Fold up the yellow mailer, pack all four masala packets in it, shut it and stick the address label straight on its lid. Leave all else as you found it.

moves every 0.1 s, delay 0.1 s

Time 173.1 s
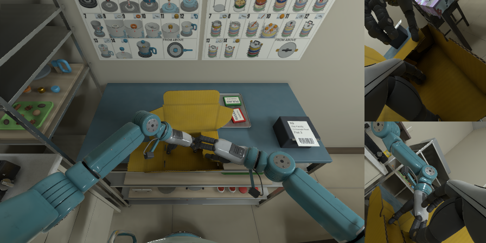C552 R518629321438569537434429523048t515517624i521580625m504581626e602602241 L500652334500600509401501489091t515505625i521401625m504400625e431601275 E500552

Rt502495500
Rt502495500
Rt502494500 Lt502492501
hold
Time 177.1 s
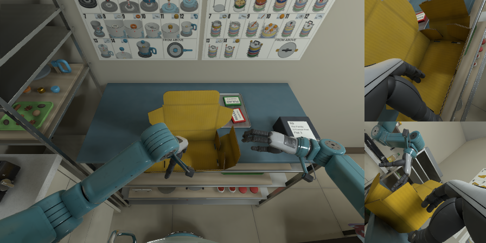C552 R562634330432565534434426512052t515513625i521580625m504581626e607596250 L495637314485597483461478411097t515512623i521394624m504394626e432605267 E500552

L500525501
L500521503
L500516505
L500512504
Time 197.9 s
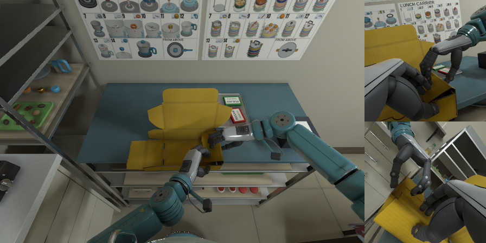C552 R534640331458591507409458503031t515523624i521570625m504570625e602593267 L522639316557574535503541409031t515476625i521431625m504431625e434613237 E500552

L501501506
Rm500499500
L500500502t501499499
hold
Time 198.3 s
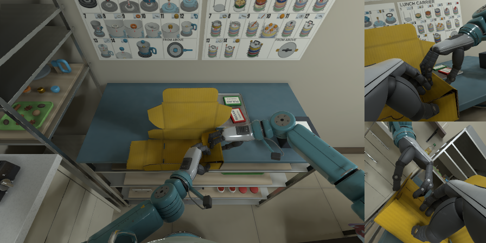C552 R534640331458591507409458503031t515523624i521570625m504570625e602593267 L522639318557574535503541409031t515476624i521431625m504431625e434613238 E500552

hold
L501502500500501499500
Rm500499501 L502504500500501498500
L503505501500501498500
L503504501500501498500t500499500
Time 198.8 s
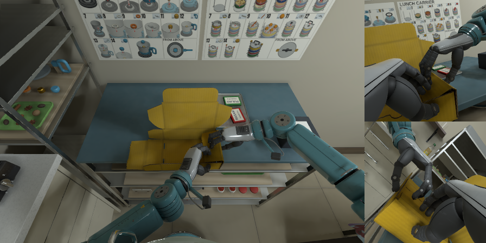C552 R534640331458591507409458503031t515523624i521570625m504570625e602593267 L523640318559573535503541409031t516476624i521431625m504431625e435613238 E500552

Rm501499500 L502502501
L501501500t500497500i500501500m500501500
Lt500493499i500504499m500503499
Rm500500499 Lt500493499
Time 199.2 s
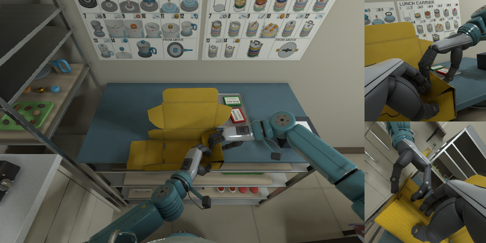C552 R534640331459591507409458503031t515523624i521570625m505569626e602593267 L524641318560572534503541409030t516475624i521432625m504431625e435613238 E500552

Li500504499
R502498500t501498500i500503500m500504499 Lt500498500i500501500m500502500
R512491503t501491500i500508500m500509500 Li500499501
R522485506498501501500t500486500i500514500m500514500 Li500499501
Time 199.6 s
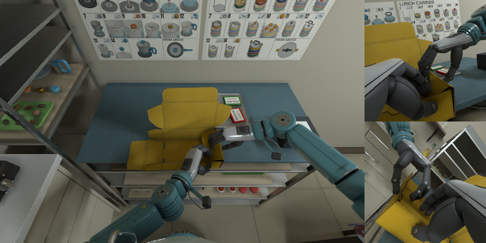C552 R534639331459591507409458503034t515522624i521571625m505571625e602593267 L524641318560572534503541409023t516472624i521436624m504432625e435613238 E500552

R522489506494505502500t500483500i500517500m500517500
R517499505489509504500t500482500i500518500m500518500 Lm500502500
R513504504486511505500t500486500i500514500m500514500 Lt499500500
R513504504486511505500
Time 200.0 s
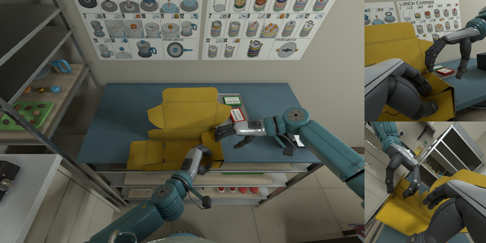C552 R543636333455589500412456516074t515503624i521592626m504591625e605590267 L524641318560572534503541409024t516472624i521435625m504433625e435613238 E500552

R513505503486511505500
R512505503486511505500
R509505504486511505500 Lt500501500
R506506505486511505500
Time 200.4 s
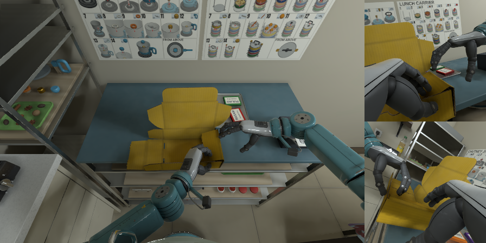C552 R547638334448585490420455540085t515497624i521597626m504596625e605591266 L524641318560572534503541409024t515472624i521435625m504433625e435613238 E500552

R503507504486511505500
R502507504486510505500 Li500499500
R502507504487510505500e498501502
R502507505487511505500
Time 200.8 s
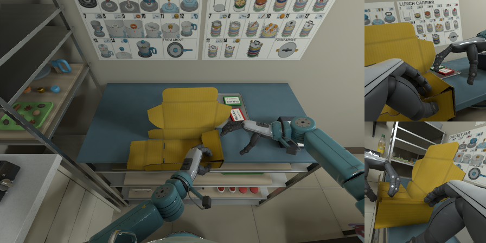C552 R549640336439577481431460560085t515497624i521597626m504596625e603592266 L524641318560572534503541409025t515474624i521434625m504433625e435613238 E500552

R502507504486511505500
R501506504486511505500
R499506505486511505500
R498506506486511505500
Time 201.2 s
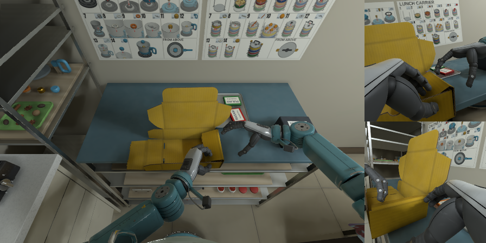C552 R549642338430568477445470578085t515497624i521597626m504596625e602593266 L524641318560572534503541409026t515474624i521434625m504433625e435613238 E500552

R496504507486511505500
R496503508487511505500
R495503508487511505500
R495503507486511505500
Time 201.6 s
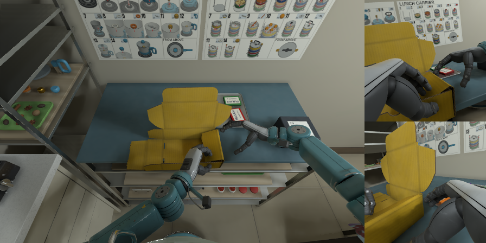C552 R547644341422558476460483590085t515497624i521597626m504596625e600594267 L524641318560572534503541409026t515474624i521434625m504433625e435613238 E500552

R495503507486511505500
R494503507487510505500
R491502505492506504500
R488500503497502503500
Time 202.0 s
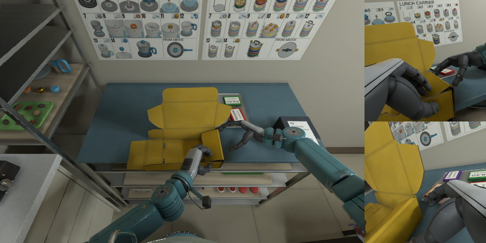C552 R544645344414547478475500597085t515497624i521597626m504596625e599595267 L524641318560572534503541409026t515474624i521434625m504433625e435613238 E500552

R486500502
R487500501500500502500
R492500500
R497500500
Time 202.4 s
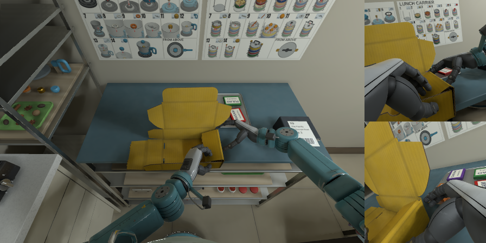C552 R539644344413544478476500597085t515497624i521597626m504596625e596596267 L524641318560572534503541409026t515474624i521434625m504433625e435613238 E500552

hold
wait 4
R500499500
hold
hold
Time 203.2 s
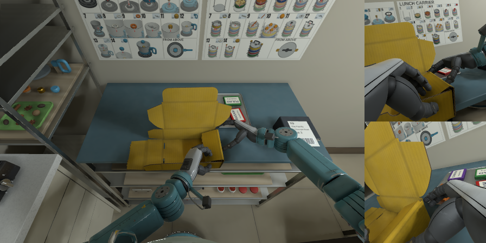C552 R538644344413544478476500597085t515497624i521597626m504596625e596597267 L524641318560572534503541409026t515474624i521434625m504433625e435613238 E500552

hold
R497501500500499500500
R493501499
R494500498500499500500
R497500496e504498499
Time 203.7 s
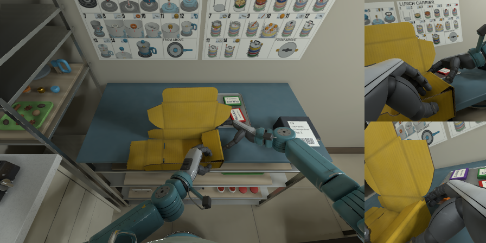C552 R537644344413544477475500597085t515497624i521597626m504596625e595597268 L524641318560572534503541409026t515474624i521434625m504433625e435613238 E500552

R499500495
R499500494
R498500494
R498500496
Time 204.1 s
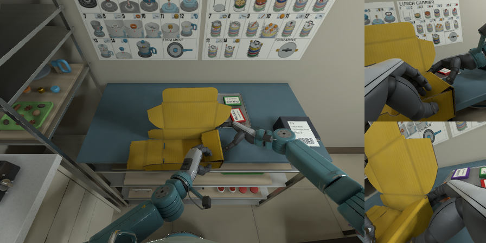C552 R536644342413544477474500597085t514497624i521598625m504596625e597596267 L524641318560572534503541409026t515474624i521434625m504434625e435613238 E500552

R498500498i500499500
hold
R499501499t502499500i500498500
hold
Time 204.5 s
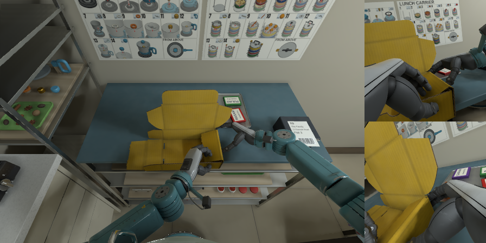C552 R536644341413544477474500597085t514497624i521598625m504596625e597597266 L524641318560572534503541409026t515474624i521434625m504434625e435613238 E500552

Ri501498500
hold
R499500499 L500502501499500500500
R499500498 L498504502496499500500
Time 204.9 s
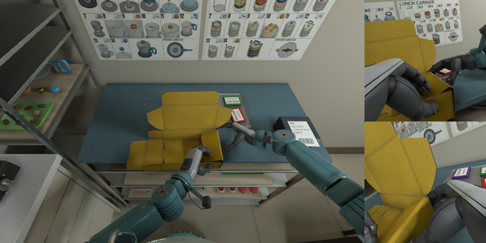C552 R536644341413544477474500597085t515497624i522597625m504596625e597597266 L524641318560572534503541409026t515474624i521434625m504434625e435613238 E500552

R499500497 L499506503493499500500
L501507504491499499500
L503507503490500499500
Rt499500500 L504506503490500500500
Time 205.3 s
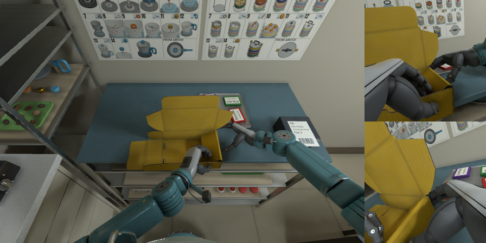C552 R536644340413544477474500597085t516497624i522597625m504596625e598597265 L524643319560575527504531405026t516474624i521434625m504435625e435613241 E500552

Ri499498501 L504505502490500500500
L504505502490500500500
L504504502492500500500
hold
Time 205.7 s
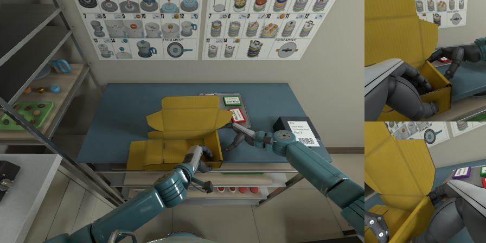C552 R536644341413544477474500597085t515496624i521597626m504596625e598597265 L525645319561578516504517402026t515474624i521434625m504434625e435612247 E500552

hold
hold
R499501500 L503502501495500500500
L505503502491500500500e502497515
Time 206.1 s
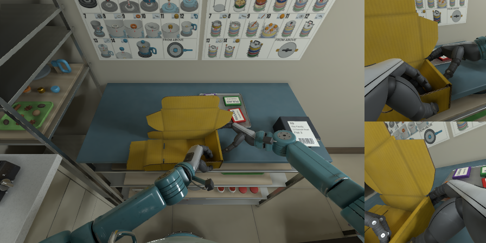C552 R536644341413544477474500597085t515496624i521597626m504596625e598597265 L525645319561578514504515401026t515474624i521434625m504434625e436612248 E500552

R499501501t501501501i500499500 L507503502489500500500
L507503502489500500500
L507503502490500499500
Rt501502500 L507502502491500499500
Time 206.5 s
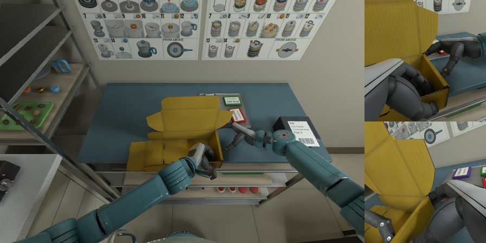C552 R536644341413544477474500597086t515496625i521596626m504596625e598597265 L527646320561579502505499400026t515475624i521435625m504434625e437611254 E500552

Rt501501500m500499500 L508502501493501500500
Rt501507501i500496500m500498500 L509502500495501500500
Rt502514502i500492501m500496500
Rm500495500
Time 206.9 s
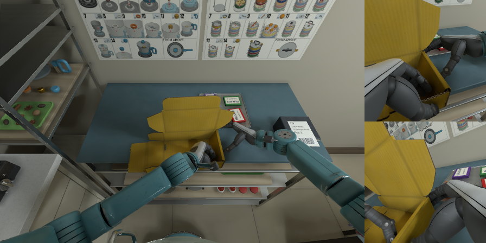C552 R536644341413544476473500596085t513495624i521594626m504595625e598596266 L529646320561579496505491401026t515477624i520437624m504434625e439610257 E500552

Rt502511502i500495501 L505502499499501500500
Rt502508501i500497500m500499500
Rt502506501i500499500
Rt502504501i501500500
Rm500501500 L506501499
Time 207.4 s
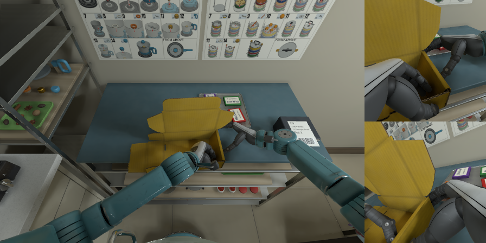C552 R536644341414544476473500596084t513495624i521594626m504593625e598596266 L529646320561579496505490401026t515477624i520437624m504434625e440610257 E500552

R495502499t503503501 L506500499
Ri499500500 L506499499
L506498499
R495501498i500502500m500503501
L506498499
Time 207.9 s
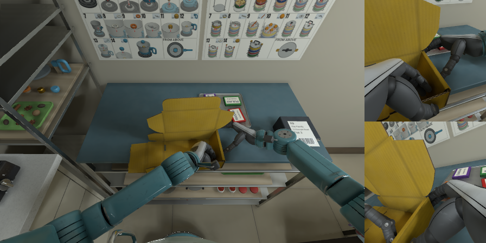C552 R536644341414544476473500596085t513494624i521594626m504594625e598596266 L529646320561579495505490401026t514477624i520437624m504434625e440610257 E500552

Rt503503501m500502500
Rt504503500
hold
R498502499500499501500t505504501 L501500500500500499500t501499500i501495502m500497501
R501502499500498501500t506505501 L498501501500500501500t501503500i501491502m500493501
R501503501500499500500 L496504501501499503500t501505500i501488501m500490500
